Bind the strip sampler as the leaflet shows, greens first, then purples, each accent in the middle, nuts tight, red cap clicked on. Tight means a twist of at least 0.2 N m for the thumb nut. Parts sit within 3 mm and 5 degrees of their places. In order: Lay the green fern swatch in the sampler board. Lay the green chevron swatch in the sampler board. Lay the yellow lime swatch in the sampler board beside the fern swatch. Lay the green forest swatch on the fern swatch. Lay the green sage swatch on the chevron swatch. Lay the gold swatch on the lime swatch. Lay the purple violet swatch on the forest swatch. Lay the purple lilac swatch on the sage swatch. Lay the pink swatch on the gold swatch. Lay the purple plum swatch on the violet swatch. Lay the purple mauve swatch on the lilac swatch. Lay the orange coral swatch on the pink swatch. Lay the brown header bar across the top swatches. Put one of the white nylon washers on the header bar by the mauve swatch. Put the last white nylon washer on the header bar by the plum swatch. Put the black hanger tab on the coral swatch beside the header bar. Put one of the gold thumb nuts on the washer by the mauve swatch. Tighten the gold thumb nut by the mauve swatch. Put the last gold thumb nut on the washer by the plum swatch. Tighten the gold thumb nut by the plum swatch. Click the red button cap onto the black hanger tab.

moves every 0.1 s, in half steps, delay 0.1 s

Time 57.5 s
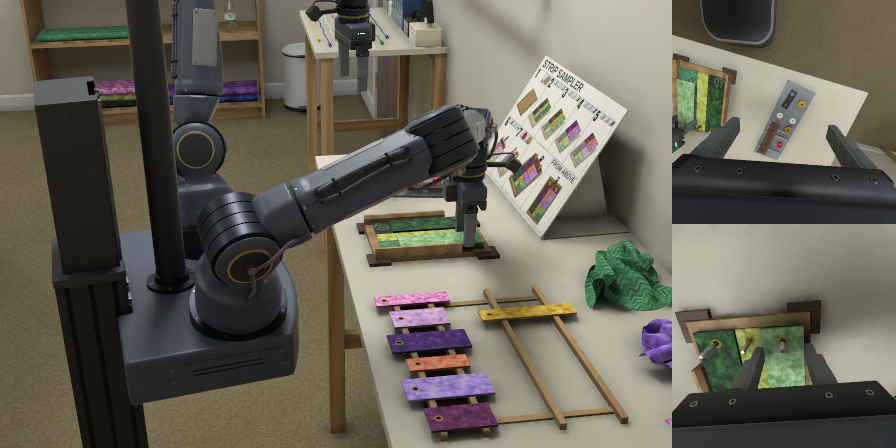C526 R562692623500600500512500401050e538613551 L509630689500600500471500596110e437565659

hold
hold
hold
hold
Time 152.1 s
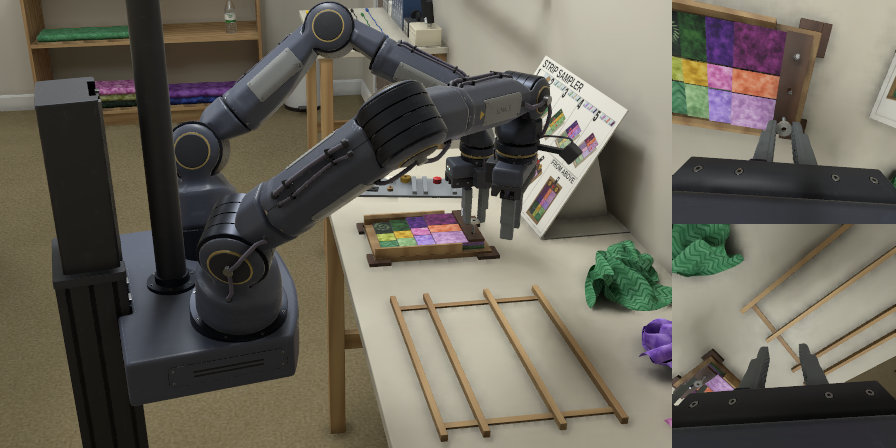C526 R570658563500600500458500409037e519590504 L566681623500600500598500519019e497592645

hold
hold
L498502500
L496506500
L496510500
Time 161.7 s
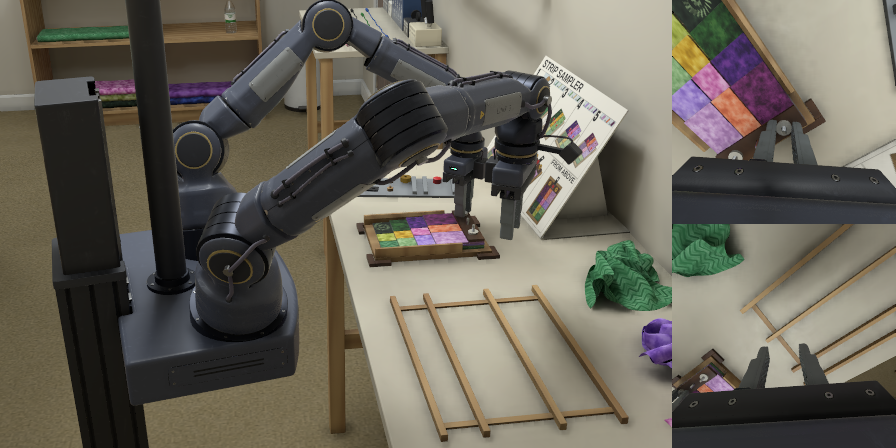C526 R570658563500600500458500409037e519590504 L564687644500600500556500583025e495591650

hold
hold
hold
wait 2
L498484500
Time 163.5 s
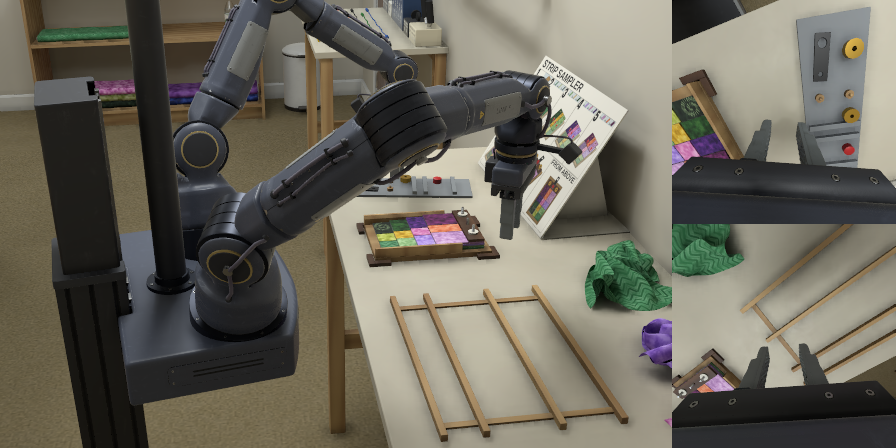C526 R570658563500600500458500409037e519590504 L527680685501600500524500597032e466575666

L431512575500482502500
L447526555500486500500
L467538531500492500500
L483536514
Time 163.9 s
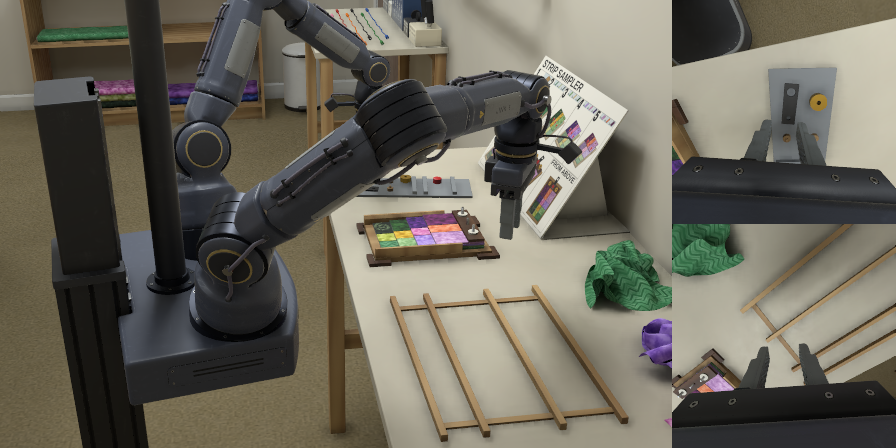C526 R570658563500600500458500409037e519590504 L517685695500600499516501599032e462576670

L494526505502498500500
L498514500
hold
hold
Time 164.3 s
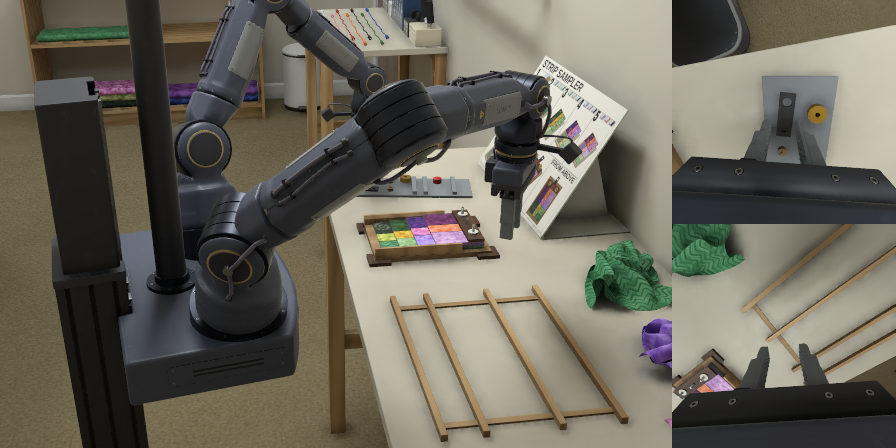C526 R570658563500600500458500409037e519590504 L517688695500600500515500599032e464577671

hold
hold
hold
L500500498
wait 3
L500512502500502500500
L502524502
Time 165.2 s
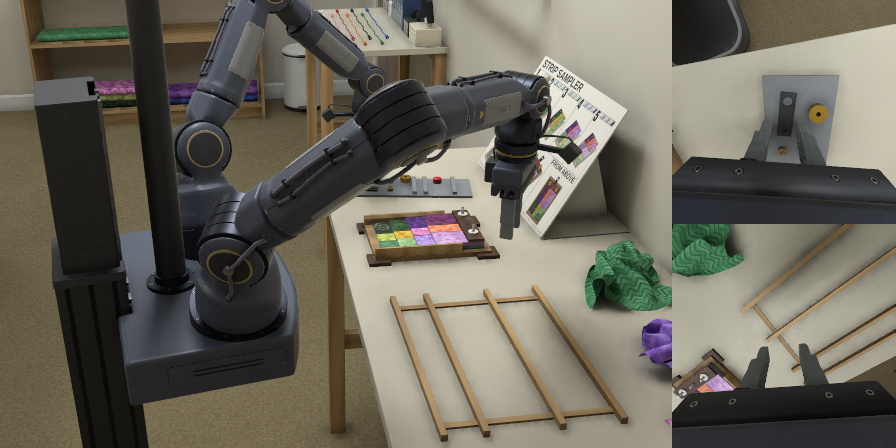C526 R570658563500600500458500409037e519590504 L517689695500600500515500599032e465577671

L502530502
L502524500500500500485
hold
hold
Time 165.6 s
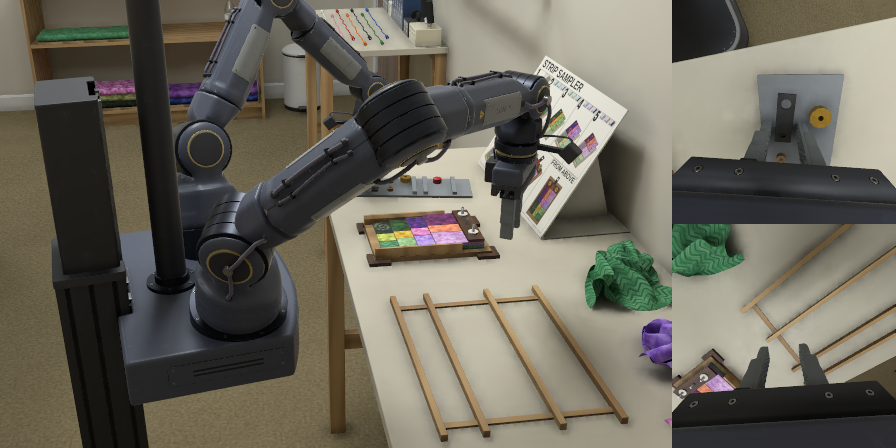C526 R570658563500600500458500409037e519590504 L518694696500600500516500599031e468580672

L498498500
L498496500
L498482500
L498464498500502500495
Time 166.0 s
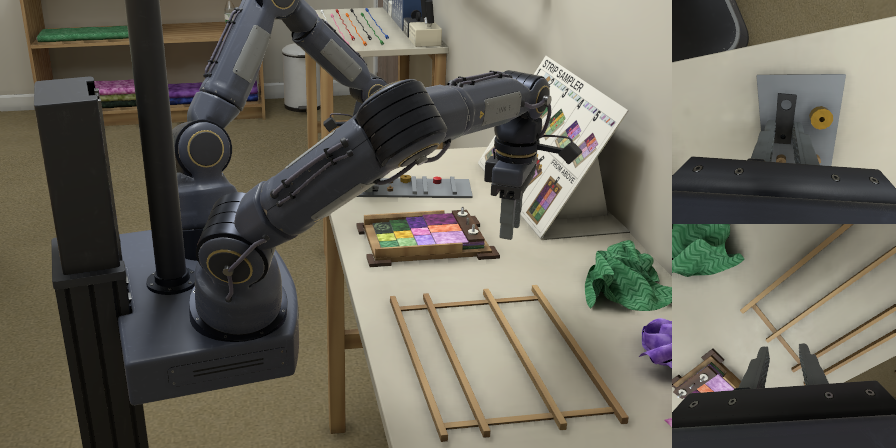C526 R570658563500600500458500409037e519590504 L518693696500600500516500599021e467579672

L500442496
L505430491500510500500
L522434474500536500500
L537454452500564500500
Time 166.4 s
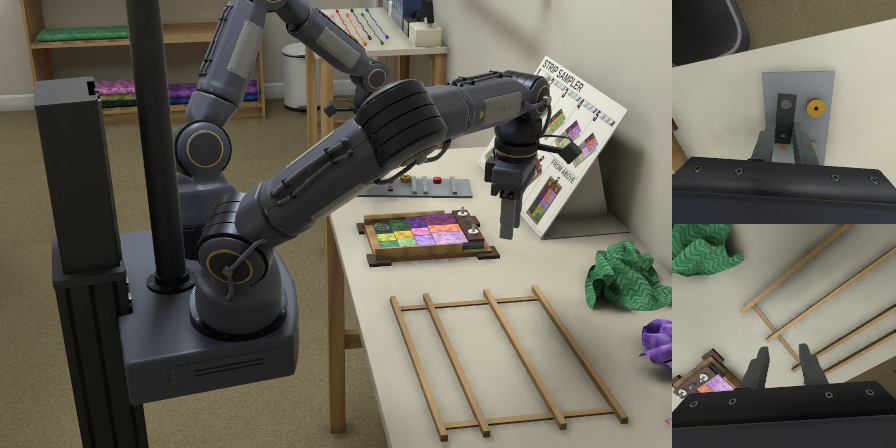C526 R570658563500600500458500409037e519590504 L520681694500600500526500596021e462575669

L550476435500584500500
L555492430500592500500e531508491
L557502426500596500500
L557502426500598500500
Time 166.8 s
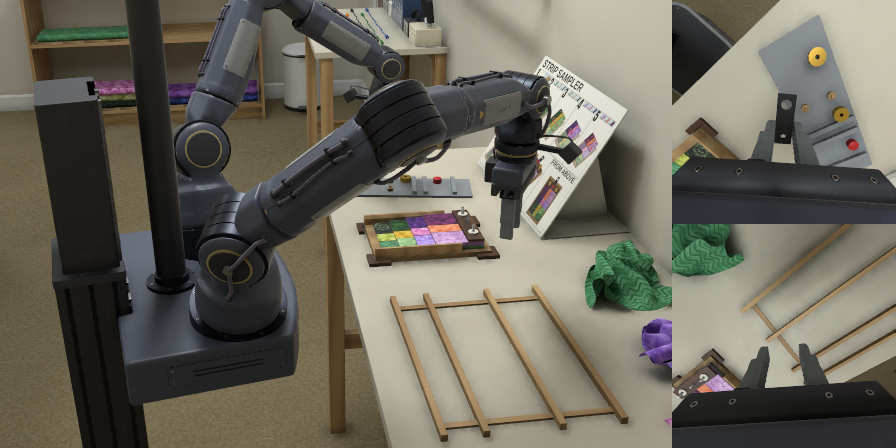C526 R570658563500600500458500409037e519589504 L529678682500600500572500569021e466576667

L557502426500598500500
L557502428500598498500
L557502428500596498500
L557500428500594500500
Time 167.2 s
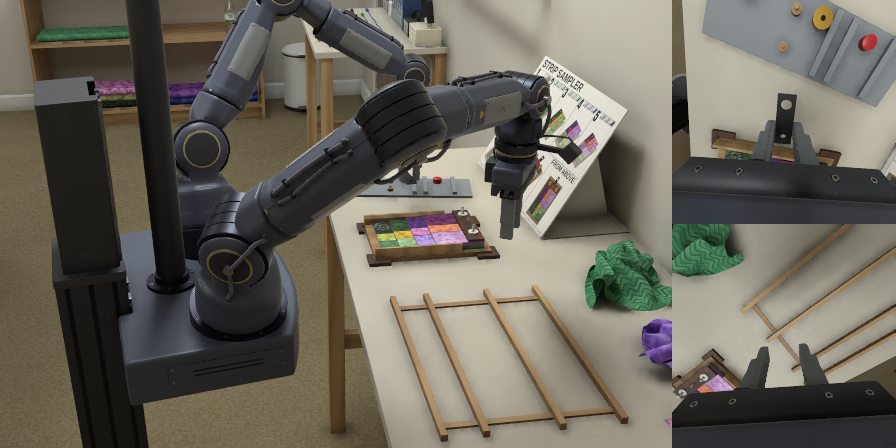C526 R570658563500600500458500409037e519589504 L541679667500600500600500506021e475581667

L557500426500596500500
L557502428500596498500
L557502428500596498500
L555502430500594500500
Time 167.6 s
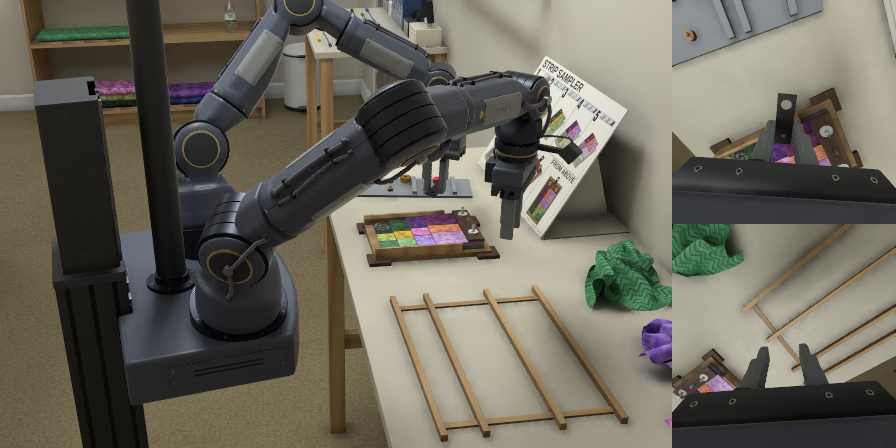C526 R570658563500600500458500409037e519589504 L554679652500600500581500441021e485588665

L552500435500590500500
L548500439500582498500
L539502448500570498500
L530504461500554500500
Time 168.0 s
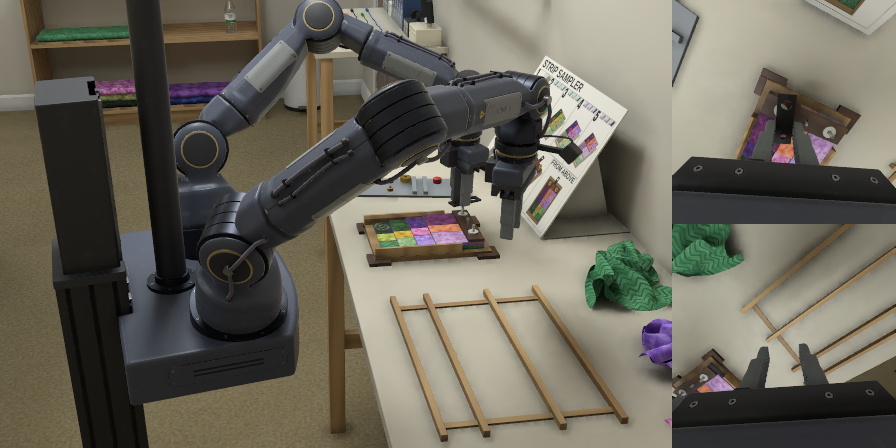C526 R570658563500600500458500409037e519589504 L565680637500600500527500404021e494595661

L518510474500534500500
L507518487500516500500
L502514496500506498500
hold
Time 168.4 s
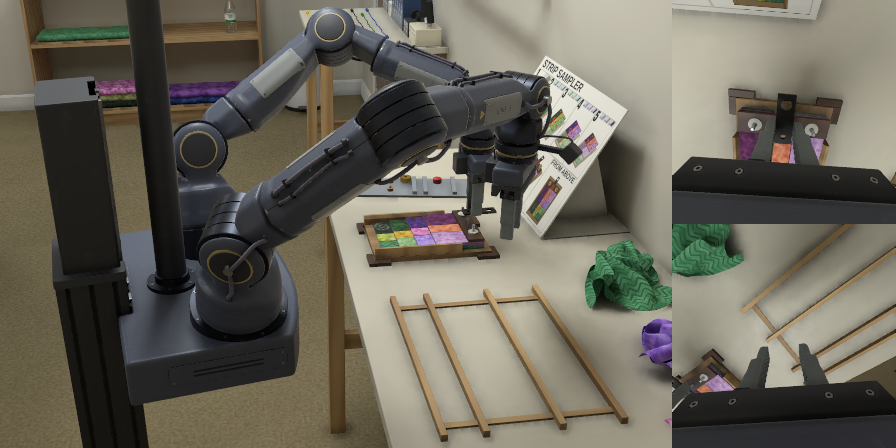C526 R570658563500600500458500409037e519589504 L568682634500600500511500401021e498599659

hold
hold
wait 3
L496500502
hold
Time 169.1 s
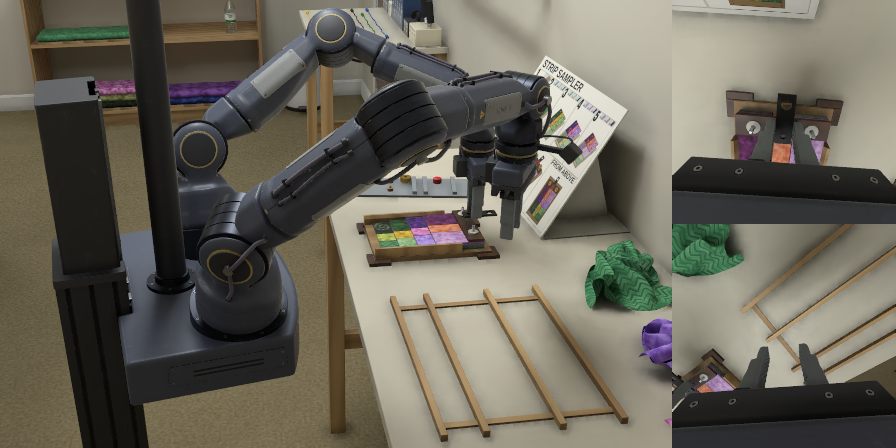C526 R570658563500600500458500409037e519589504 L568683634500600500511500401021e498598659

hold
L498498500
hold
L498500500
L498502500500502500500
L498506500
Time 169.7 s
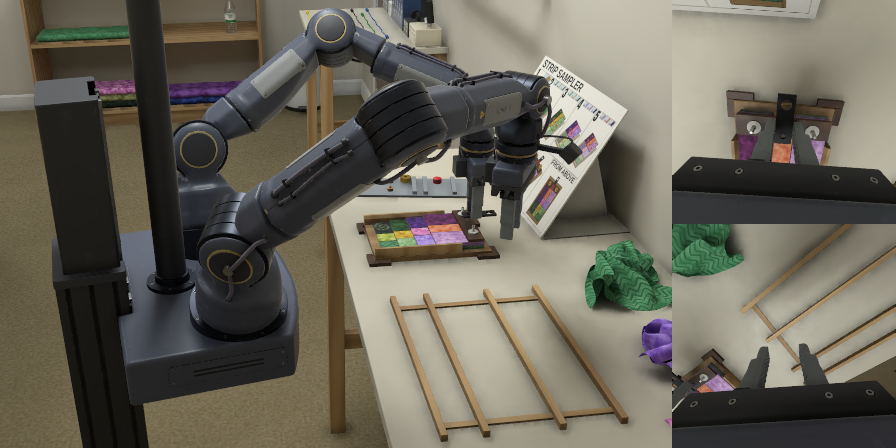C526 R570658563500600500458500409037e519589504 L568683634500600500511500401021e498599659

L498510500
L498514500
L498514500
L498512500
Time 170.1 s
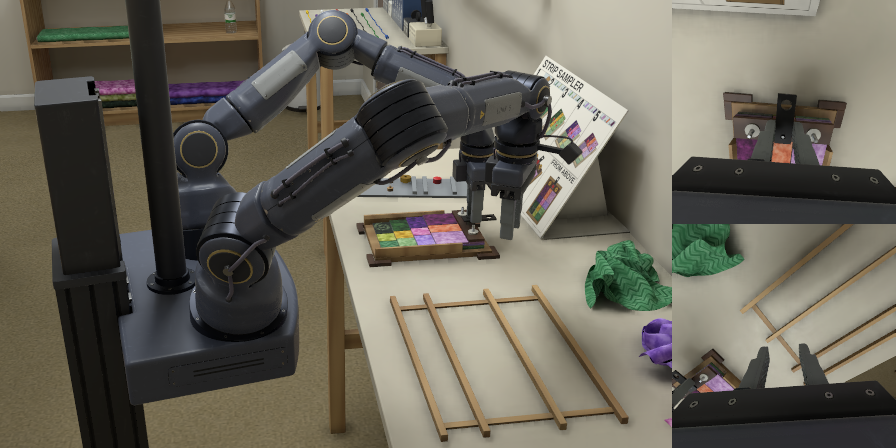C526 R570658563500600500458500409037e519589504 L568686634500600500510500401021e499600659

L498510500
L498506500500500500515
L498502500500500500506
hold
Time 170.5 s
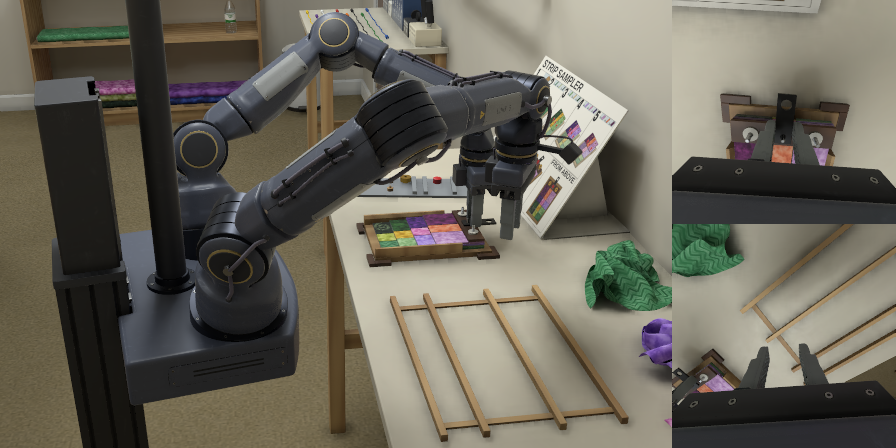C526 R570658563500600500458500409037e519589504 L568687634500600500510500401021e499601659

hold
hold
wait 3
L496482500
L496464502500498500500
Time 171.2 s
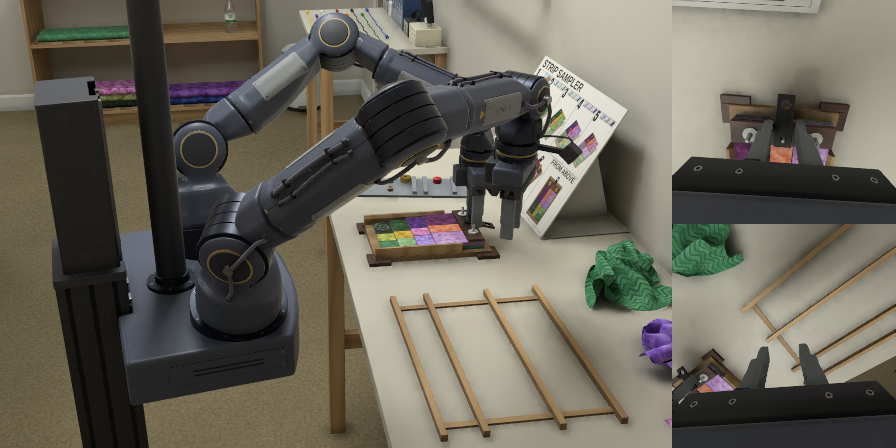C526 R570658563500600500458500409037e519589504 L568687634500600500510500401027e499600659

L489442513500486500500
L479434528500468500507
L457452556498436500500
L440484580498410500500
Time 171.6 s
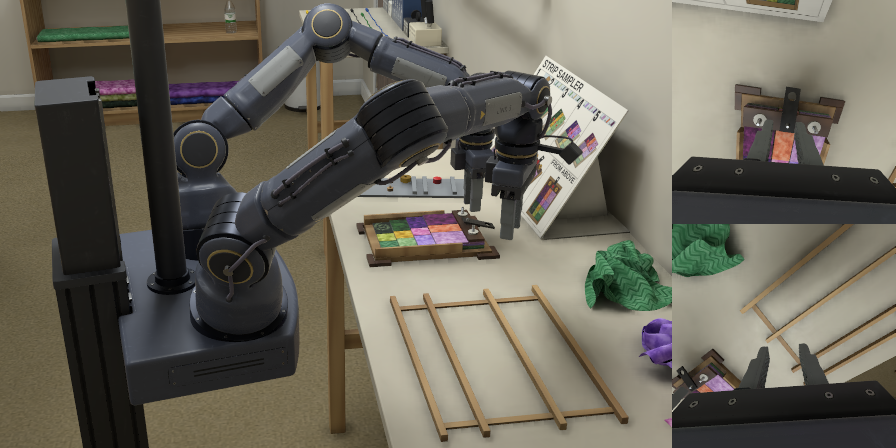C526 R570658563500600500458500409037e519589504 L564676640500600500533500406034e492593662

L431500595500394500500
L429504595500390500500
L429504595500388500500
L429506593500390500500
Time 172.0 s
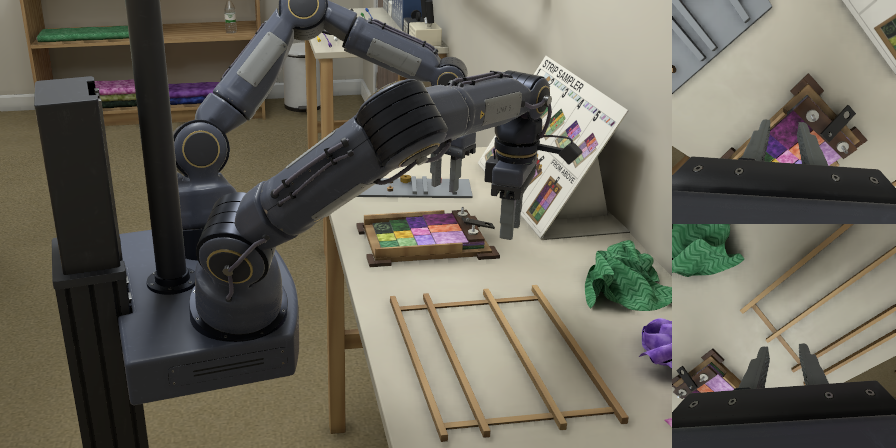C526 R570658563500600500458500409037e519589504 L550676659501600500589499455034e479584668

L429506595500390502500
L429506595500390502500
L429504597500390500500
L429504595500392500500
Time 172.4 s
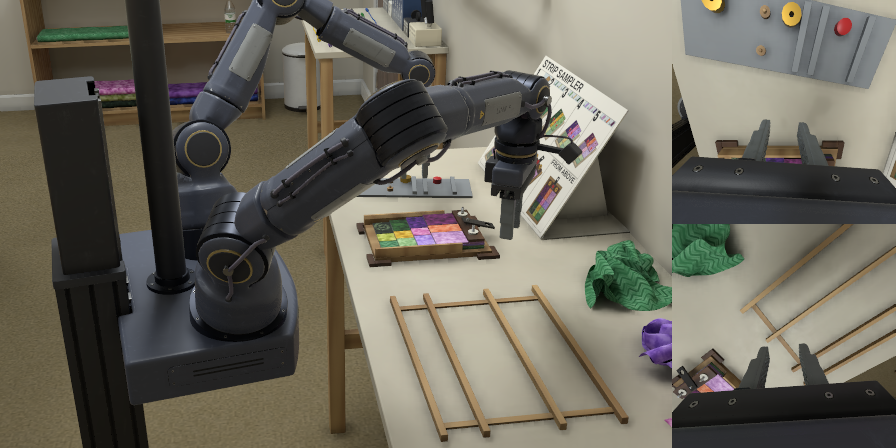C526 R570658563500600500458500409037e519589504 L536678679500600500595500531034e469579670

L429504595500388500500
L431506593500390500500
L436504585500400500500
L441506578500410500500
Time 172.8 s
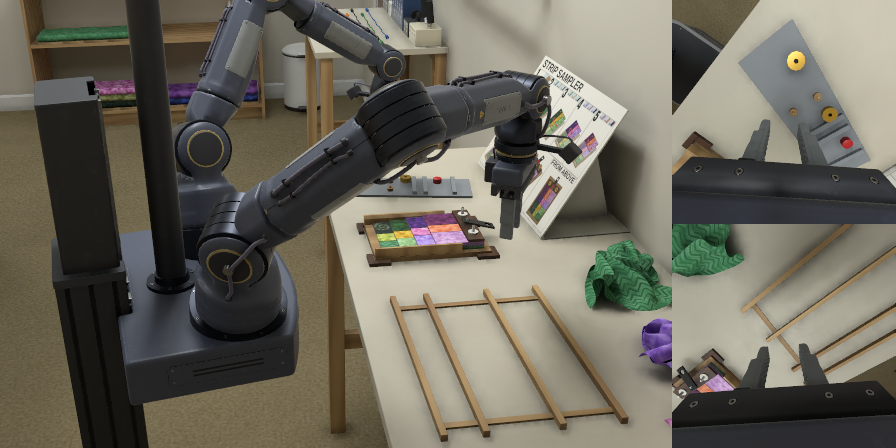C526 R570658563500600500458500409037e519590504 L522679698500600500547500588034e462577672

L452516563500428500500
L464528546500446500500
L480532526500468502500
L491526509
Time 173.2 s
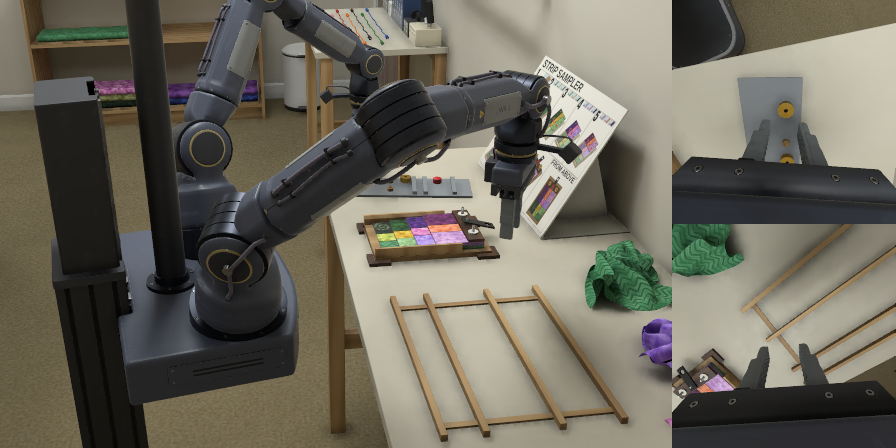C526 R570658563500600500458500409037e519590504 L515683708500600500510500600034e462578674

L496514500500498500500
hold
hold
L500498500
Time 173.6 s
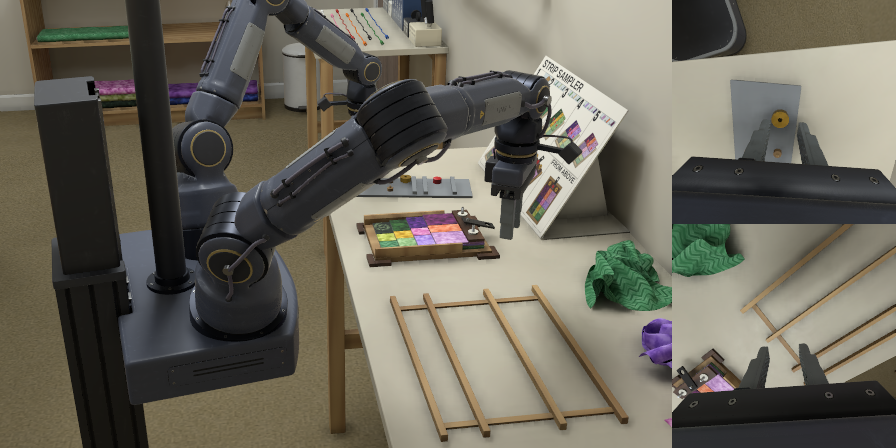C526 R570658563500600500458500409037e519589504 L515686708500600500507500600034e463579674

L500500500
L498508496
L495516492
L495522492
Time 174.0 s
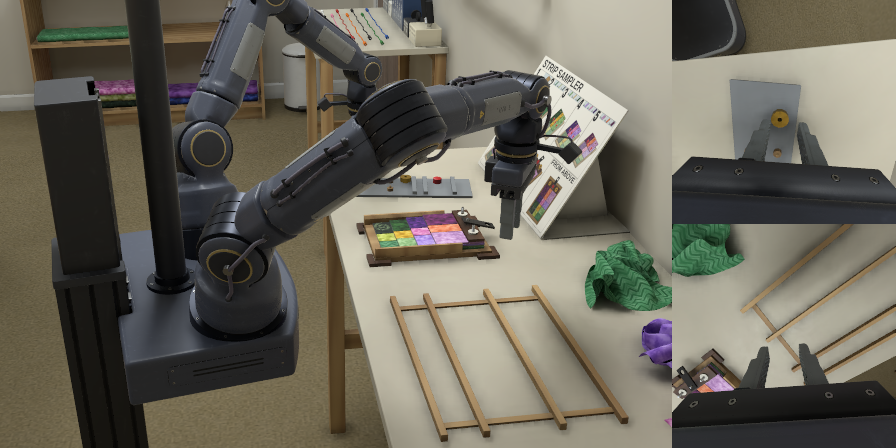C526 R570658563500600500458500409037e519589504 L515687708500600500507500600034e463579675

L497522494
L498520496
L498516498500500500485
hold
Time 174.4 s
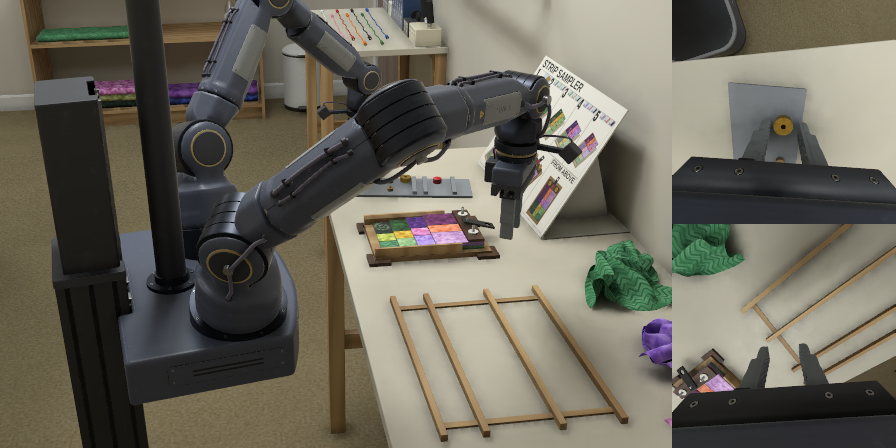C526 R570658563500600500458500409037e519589504 L514692707500600500507500600034e465581676

hold
hold
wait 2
L500496500500500500495
L500482500
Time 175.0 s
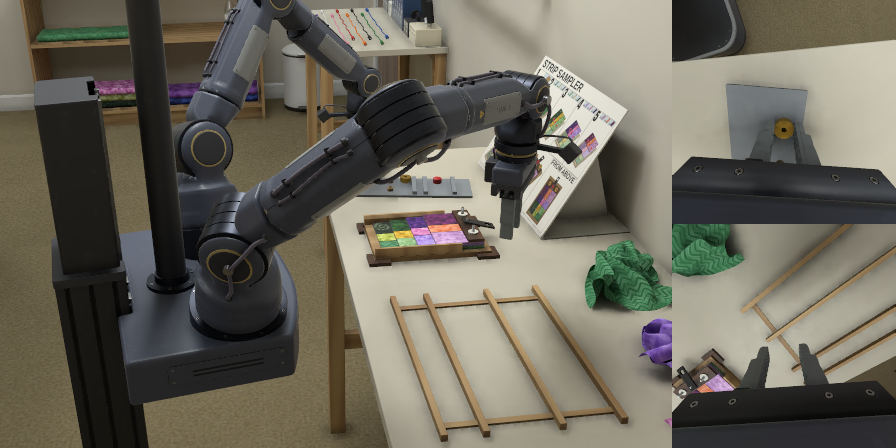C526 R570658563500600500458500409037e519589504 L514692707500600500507500600024e465581676

L500462498
L500440496502498500500
L503430490500490500500
L519436464500464500500
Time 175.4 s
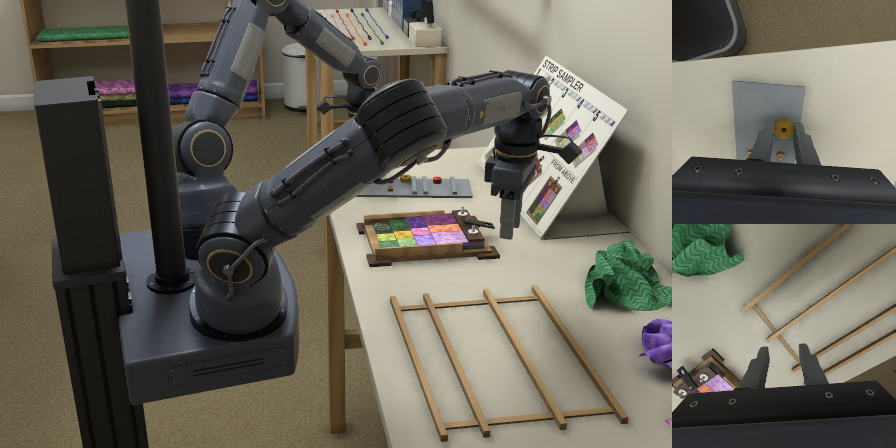C526 R570658563500600500458500409037e519589504 L515682706500600500504500600024e461577673

L538454436500436500500
L554476412500416500500
L557492406500408500500
L559500402500402500500
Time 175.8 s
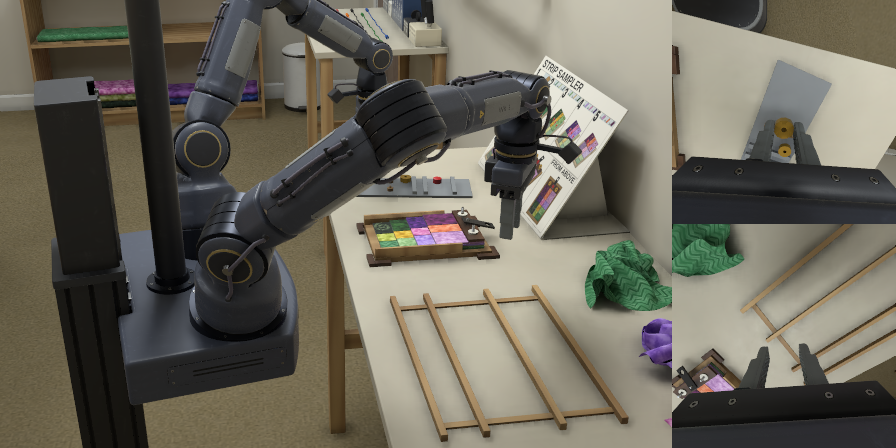C526 R570658563500600500458500409037e519590504 L525676691500600500454500589024e465574664

L558502400500400500500e552500437
L559502402500402498500e552502433
L559502402500402498500
L559500402498400498500
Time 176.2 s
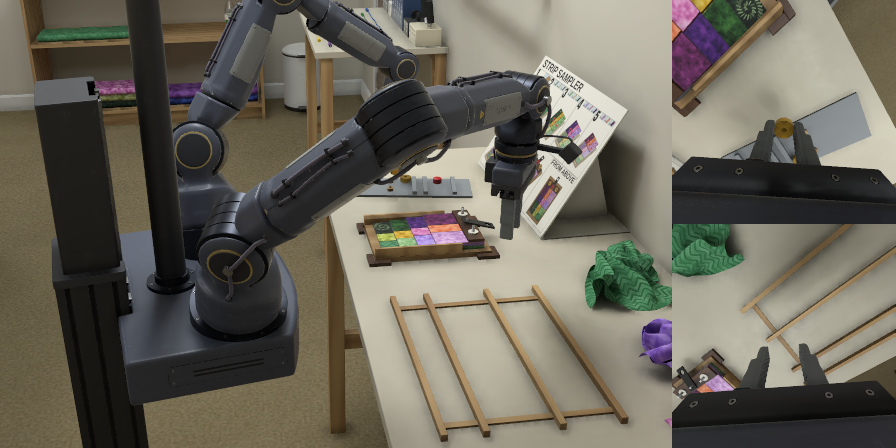C526 R570658563500600500458500409037e519589504 L535676673500600500411500546024e475574651

L559502402498400500500
L559502404500402500500
L559502402500402500500
L557500404500402498500
